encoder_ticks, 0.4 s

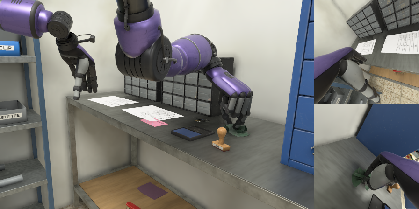R joints 25 3 23 73 -43 -103 96, 644 -708 913, 1 1 -100, -58 -82 -1, 0, tips 27 72 215, 29 97 217, 11 79 109, -18 76 98, -39 73 89. L joints 63 13 -92 87 25 -75 85, 764 -25 1007, 0 0 -100, -100 0 0, 168, tips 26 19 216, 37 -182 218, 7 -183 219, -22 -184 213, -49 -181 180. Torso joints 795. Camera -349 -502 1207, 97 11 -22, 11 -99 1
2334,2086,2305,2882,1561,878,3141,0,27,72,215,29,97,217,11,79,109,-18,76,98,-39,73,89,2760,2200,1001,3041,2336,1200,3016,168,26,19,216,37,-182,218,7,-183,219,-22,-184,213,-49,-181,180,795

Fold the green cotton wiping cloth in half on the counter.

2336,2087,2304,2904,1558,859,3124,0,28,86,210,31,84,212,11,79,109,-18,76,98,-38,73,89,2760,2200,1000,3041,2336,1200,3016,168,26,19,216,37,-182,218,7,-183,219,-22,-184,213,-49,-181,180,795
